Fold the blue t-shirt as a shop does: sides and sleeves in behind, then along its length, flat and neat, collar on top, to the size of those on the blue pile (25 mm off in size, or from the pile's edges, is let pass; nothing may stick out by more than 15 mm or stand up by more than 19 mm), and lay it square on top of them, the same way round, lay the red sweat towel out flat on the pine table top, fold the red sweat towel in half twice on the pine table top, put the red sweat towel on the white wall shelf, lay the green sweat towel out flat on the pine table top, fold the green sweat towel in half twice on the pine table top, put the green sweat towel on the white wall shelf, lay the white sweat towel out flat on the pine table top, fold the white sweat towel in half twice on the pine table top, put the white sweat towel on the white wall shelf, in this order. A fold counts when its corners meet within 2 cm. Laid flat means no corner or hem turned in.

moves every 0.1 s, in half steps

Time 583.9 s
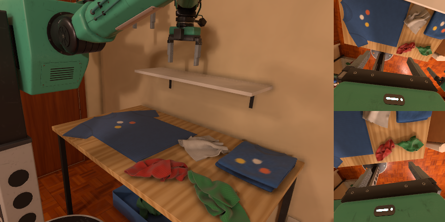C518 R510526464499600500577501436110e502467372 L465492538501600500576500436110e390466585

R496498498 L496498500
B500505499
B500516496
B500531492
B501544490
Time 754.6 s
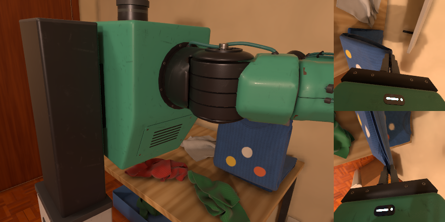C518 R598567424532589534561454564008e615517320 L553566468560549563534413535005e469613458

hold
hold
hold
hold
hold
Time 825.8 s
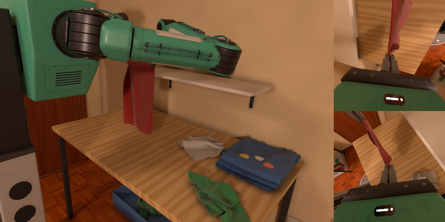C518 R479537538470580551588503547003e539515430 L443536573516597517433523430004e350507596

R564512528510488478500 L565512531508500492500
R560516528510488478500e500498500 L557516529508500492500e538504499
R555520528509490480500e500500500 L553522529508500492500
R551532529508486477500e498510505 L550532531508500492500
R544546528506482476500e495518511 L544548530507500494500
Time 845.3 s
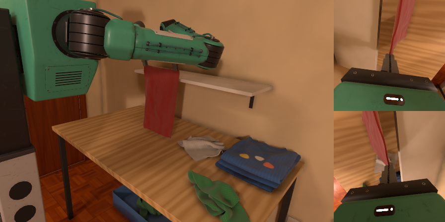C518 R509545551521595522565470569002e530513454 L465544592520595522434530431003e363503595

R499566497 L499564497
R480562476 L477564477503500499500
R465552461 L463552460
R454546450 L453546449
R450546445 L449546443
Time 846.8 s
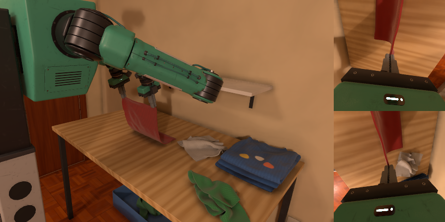C518 R479589520521595522566469569002e529542438 L435588561521595523434531431003e343524593

R459552454 L459550454
R461552455 L459550454
R460554456501500498500e489530486 L458552456501500498500
R459552458 L460552456
R459554458 L460554456503500499500
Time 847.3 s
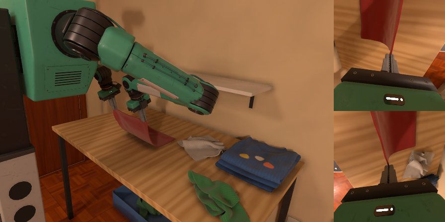C518 R468603509522595523565468569002e526551434 L424602549522595523434532431003e339533590

R462556457501500498500 L459554458e492532488
R462556457503500499500 L462554457503500499500e490532489
R462556457503500499500 L462554457e489536484
R462556457 L460554456501502498500e488536482
R462554457502500496500 L462554457e488536482
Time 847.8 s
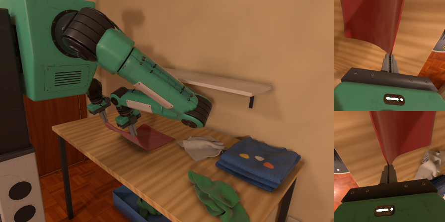C518 R457619497523594524565467568002e520561429 L414618538523594524434533432003e336543586

R464554458504498495500 L461554459503500497500e489538480
R464556458504498495500 L461554459506500496500
R463556460504500495500 L463554460507500494500
R463556460506500496500 L463554460505500493500
R463554460507500494500 L461552459504500495500
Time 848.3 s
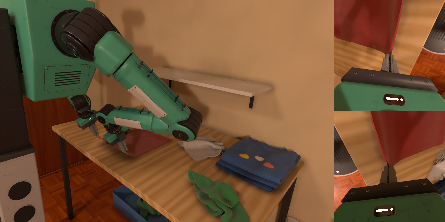C518 R447634487526592528564462567002e512571425 L404633528527592528436538434003e332554579

R464550458505500493500e470532489 L461550459506500496500
R470540465e477524492 L468540464
R476526474503500499500e484516493 L476526474503500497500
R487514485 L487512485
R496504494501500498500
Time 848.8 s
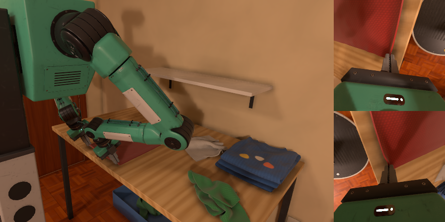C518 R440644479529591531563458566002e507578422 L396643520529591531437543435003e330561574

hold
hold
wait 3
R503498499 L500500500
hold
L500498500
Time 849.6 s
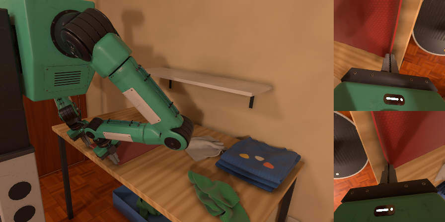C518 R440644479529591530562458566002e507578422 L397643520529591531437542435003e330561574

hold
hold
hold
R510486511496500505500 L510484511496500505500
R523468523492500509500 L523468523490500509500e516466529
R535448535485500515500 L536450538485500515500
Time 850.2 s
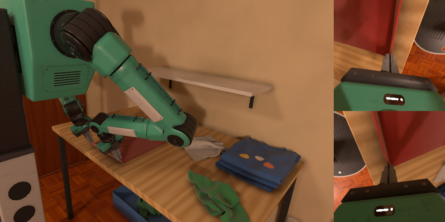C518 R443639483525593526564464568002e509575423 L400638524525593526435536433003e331558577

R543432543479500519500 L544434545480500520500
R542422544478500521500 L542424544477500523500
R539418541478502521500e543442527 L540418539477498523500
R533416534478502521500 L533414534478498521500
R528412530478500521500 L528412530480500520500
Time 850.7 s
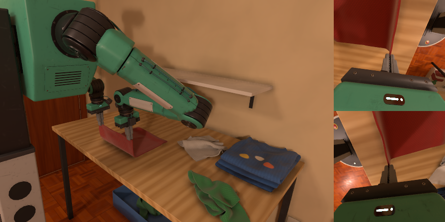C518 R454618494506600506569492572002e521561429 L411617535506600506431508428003e337540587

R524410526485500515500 L526410525485500515500
R523406523492500509500 L525406524490500509500e515444520
R522400520493500506500 L523402521493500506500e515440520
R518400519493500506500 L520400520495500507500e515448515
R516398518493500506500 L517398516494500508500e511454514
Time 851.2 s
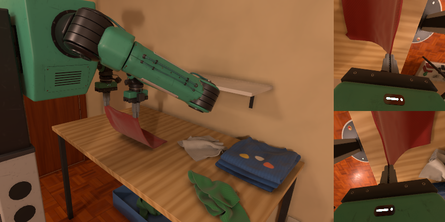C518 R460592501498600498569503573002e527548436 L417590542498600498430497428003e341525593

R513396515493500506500e524430530 L514398513492500508500e511452514
R510396511e528414530 L512398512
R509398508e526406526 L511398509
R508398508499500502500e521406522 L510398507
R508394508e519402517 L510394507
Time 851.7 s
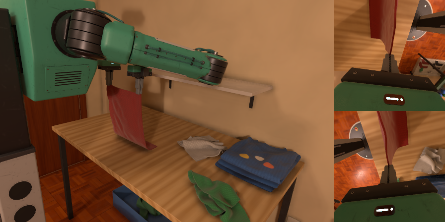C518 R464564504496600495568506573002e533526443 L420562545496600496431494428003e343512595

R507394505e514402513 L508396506
R504400502e506416511 L505400504
R502416501e504428506 L502416501
R500440500e504438502 L501440498
R499468497e501462498 L501470498
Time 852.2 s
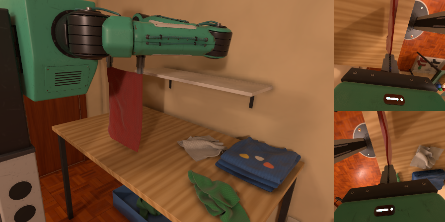C518 R465542505496600495568506573002e535503446 L421541546496600496431494428003e345500596

L501490498
L501498498
hold
hold
hold
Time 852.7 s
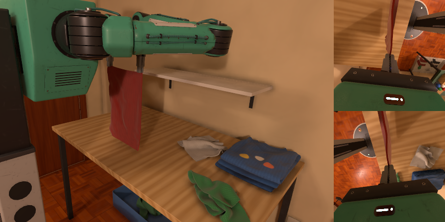C518 R465542505496600495568507573002e535501446 L421541546495600496431494428003e345500596

B497500500
B487500500
B473500500
L491494490500500500500 B460500500
B450500500
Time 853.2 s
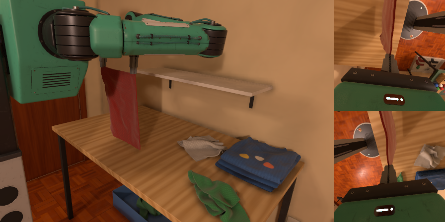C518 R456542496495600495568507573002e528501438 L412541537495600495431493428003e337500588

B443500500
B440500500
B441500500
B448500499
B456500499
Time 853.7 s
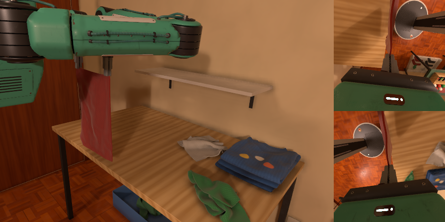C518 R434542473496600495569506573002e506501415 L390540514495600495430493428003e316500566

R504500502499502502500 B467500500
B480500501
hold
hold
hold
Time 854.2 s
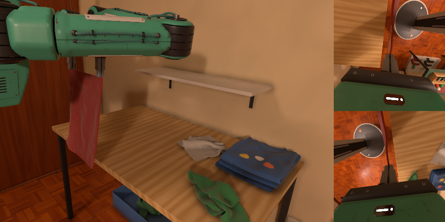C518 R430542469495600495569507572002e500502409 L386541510495600495431493428003e310500559

L498498495
hold
hold
hold
hold
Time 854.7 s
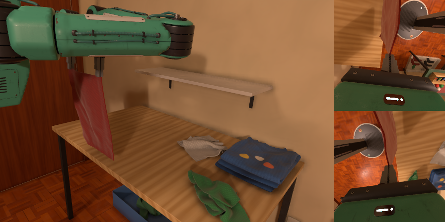C518 R429542468495600495569507572002e500501409 L385541509495600495431493428003e310500559

hold
hold
hold
hold
hold
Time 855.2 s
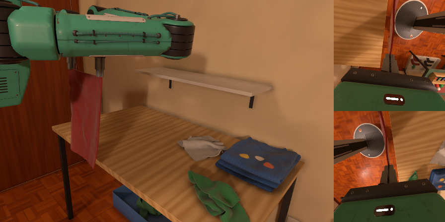C518 R429542468495600495569507572002e500501409 L386541509495600495431493428003e310500559

R499498497 L499498497
hold
hold
hold
hold
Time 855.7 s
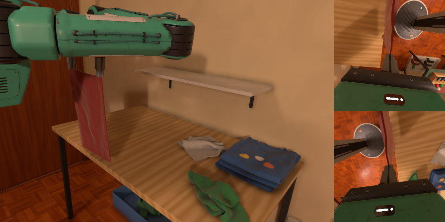C518 R429542468495600495569507572002e500501409 L386541509495600495431493428003e310500559

hold
hold
hold
hold
hold
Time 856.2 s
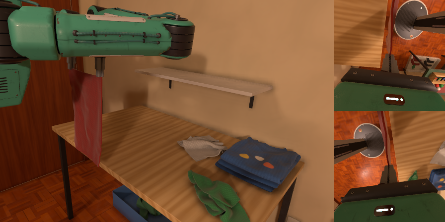C518 R429542468495600495569507572002e500501409 L386541509495600495431493428003e310500559

hold
hold
hold
hold
hold
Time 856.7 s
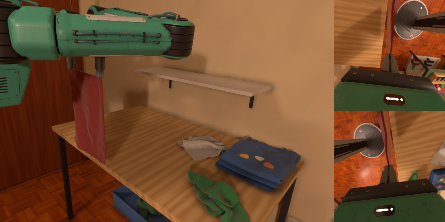C518 R429542468495600495569507572002e500501409 L386541509495600495431493428003e310500559

hold
hold
hold
hold
hold
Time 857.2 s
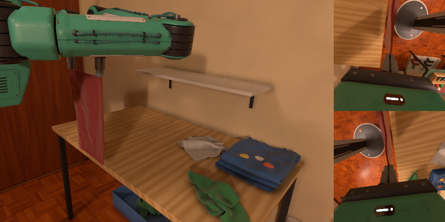C518 R429542468495600495569507572002e500501409 L386541509495600495431493428003e310500559

hold
hold
hold
hold
hold
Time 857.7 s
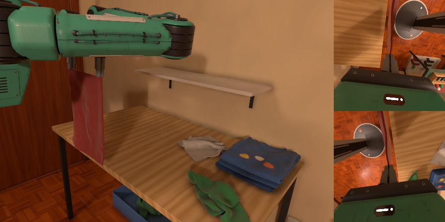C518 R429542468495600495569507572002e500501409 L386541509495600495431493428003e310500559

hold
hold
hold
hold
hold
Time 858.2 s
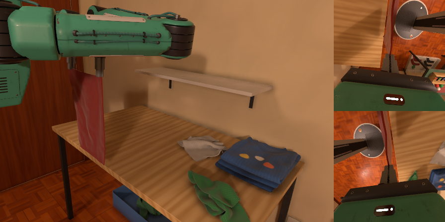C518 R429542468495600495569507572002e500501409 L386541509495600495431493428003e310500559

hold
hold
hold
hold
hold
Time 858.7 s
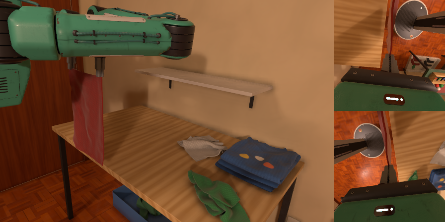C518 R429542468495600495569507572002e500501409 L386541509495600495431493428003e310500559

hold
hold
hold
hold
hold
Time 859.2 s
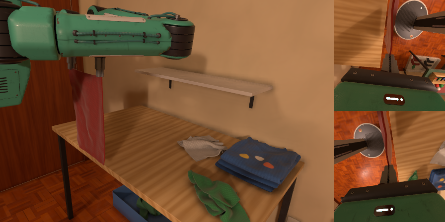C518 R429542468495600495569507572002e500501409 L386541509495600495431493428003e310500559

hold
hold
hold
hold
hold
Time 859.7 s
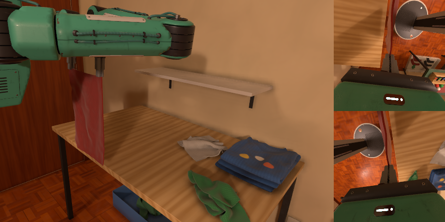C518 R429542468495600495569507572002e500501409 L386541509495600495431493428003e310500559

hold
hold
hold
hold
hold
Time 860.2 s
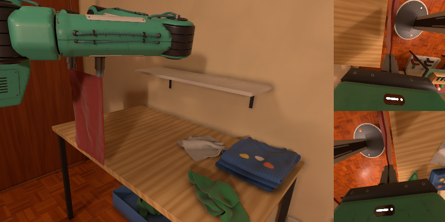C518 R429542468495600495569507572002e500501409 L386541509495600495431493428003e310500559

R498500495 L498500495
R487510484497500503500 L489508484497500503500
R478522475492500508500 L479520473492498508500
R480544476492500508500 L482542477492498508500
R489564486493500506500 L489564486493500506500
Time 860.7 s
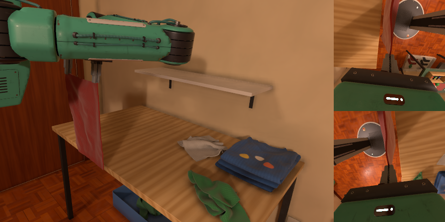C518 R426549464491599491569513572002e500505408 L382548506491599491432487428003e309503559

R496576494 L494576493
R503578499500500500500 L501578498500500500500
R511572509503500499500 L509572508503500497500
R523562521503500497500 L521562522e505524498
R537558536504500495500 L536558538503500497500
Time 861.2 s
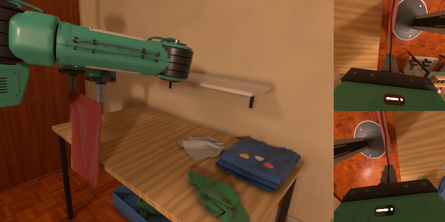C518 R429569468492599491568512572002e499517407 L386568509491599491431487428003e309513558

R545556546506500496500e496518500 L545556546504500495500
R545556546504500495500 L545556546505500493500
R543556541504500495500 L541558542506500496500
R539558536506500496500 L536558538506500496500
R535560535506500496500 L535560535504500495500
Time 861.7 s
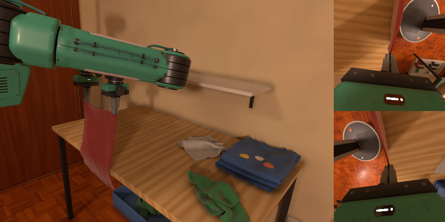C518 R441585480495600495569507572002e498523407 L397584521495600495431493428003e314519558

R533564534 L533562534504500495500
R533562534504500495500 L533562534504500495500
R533562534506500496500 L533562534504500495500
R534562532506500496500 L533562534504500495500e527522494
R536560533504500495500 L535560535506500496500
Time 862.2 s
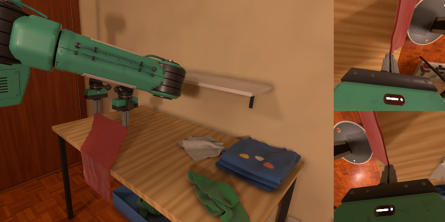C518 R450603490498600498569502572002e495531409 L407602531498600498431497428003e319527556

R537560536504500495500e485520520 L536560538506500496500
R536558538e483520523 L536560538
R538554538e481522524 L536556538
R538554538e477524527 L538554538
R540554537e475524528 L538554538
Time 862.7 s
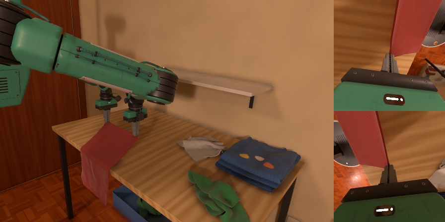C518 R460620501499600499569501573002e490537415 L417619542499600499431499428003e328534554

R540554539 L540554539
R538552538 L538550538
R532540531 L530540531
R523528523 L523526523
R511512509 L510512511
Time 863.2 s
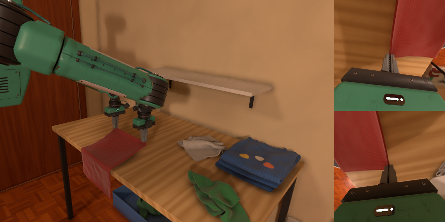C518 R469632510499600499569501572002e483543423 L426630551499600499431499428003e339540549

L502502501501500498500
hold
hold
hold
hold
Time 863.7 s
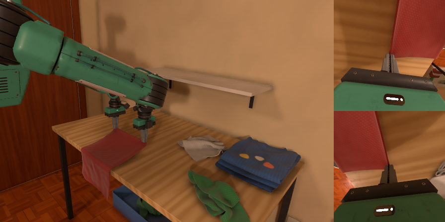C518 R469631510500600500569500572002e483543423 L426630551500600499431499428003e339541549

hold
hold
B505500500
B513500500
B523500500
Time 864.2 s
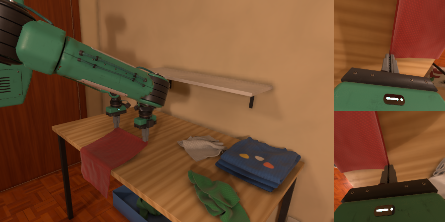C518 R471631512500600500569500572002e485543425 L428630553500600500431500428003e341541551

B533500500
B540500500
R500500500 B545500500
B547500500
B548500500
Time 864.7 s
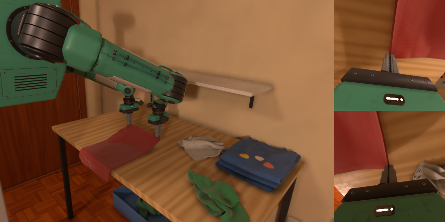C518 R488631529500600500569500572002e500543441 L445630570500600499431499428003e356541566

B545500500
B540500500
B534500500
B525500500
L497496497503500499500 B516500500
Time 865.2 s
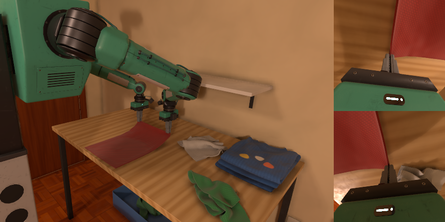C518 R501632543500600500569501572002e514543455 L457630584500600499431499428003e369540581

L497496497
hold
hold
hold
hold
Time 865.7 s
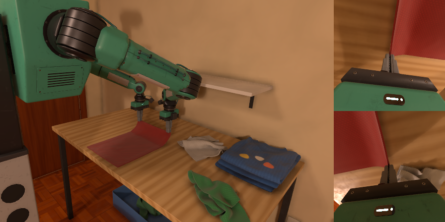C518 R501631543500600500569500572002e515543456 L457630584500600500431500428003e371541582

hold
hold
hold
hold
hold
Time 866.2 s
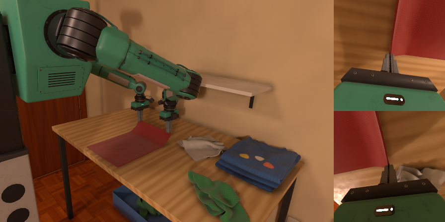C518 R501631543500600500569500572002e515543456 L458630584500600500431500428003e371541582

hold
R502506501 L502506501
R504516502 L503514503
R505526504 L505526504
R508532508 L507532509
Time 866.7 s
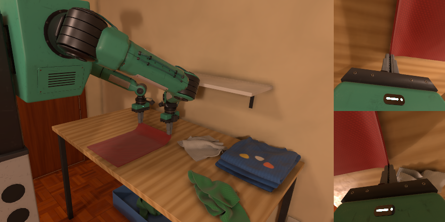C518 R502636544500600500569501572002e513545457 L459635585500600500431500428003e372542581

R509536508500500500500 L508536508500500500500
R508532508499500502500 L508532508499500502500
R507526505497500501500 L507526505498500504500
R504518502497500501500 L505518504498500504500
R503508499
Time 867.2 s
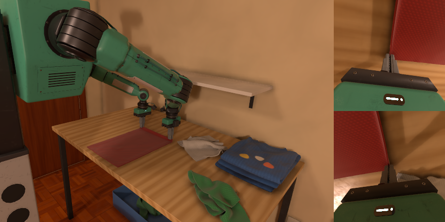C518 R504644546498600498569503572002e507549461 L461643587497600498431497428003e378547577

L498500499500500500500
R501498498500500500500
L499498497
hold
R500498496500500500534 L499498497500500500533
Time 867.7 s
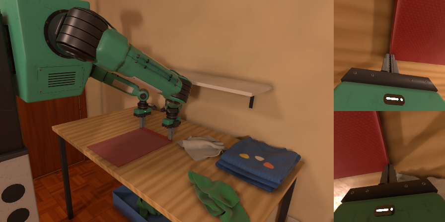C518 R504644546498600498569503572002e506550462 L461643587498600498431497428004e378547577

hold
R499498497
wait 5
R499496497
hold
hold
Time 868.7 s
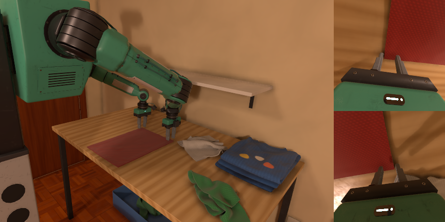C518 R504644546498600498569503572036e506549462 L460643587498600498431497428036e378547577

hold
R502492501 L504492502
R505486502 L505486504
R505478502 L505478504
R506474501 L503474503
R502470501 L503470503
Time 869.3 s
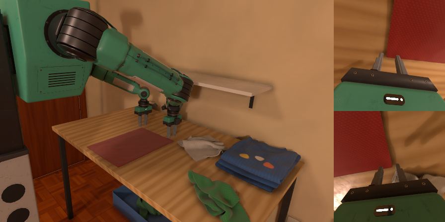C518 R505640547498600498569503572036e508548462 L462639589498600498431497428036e378546577

R500470500 L502470501
R501474498 L501474498
R501480498 L499480497
R499488497
hold
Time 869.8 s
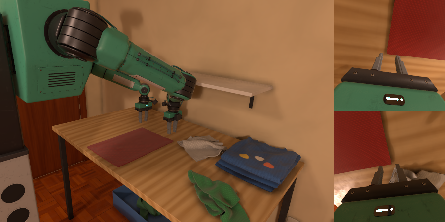C518 R505634547498600498569503572036e510545461 L462633589498600498431497428036e377543579

L499498497
hold
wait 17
R499502497 L499504497
R498510499 L499510497500498500500e513502495
R497520501499498502500 L499518497499498502500
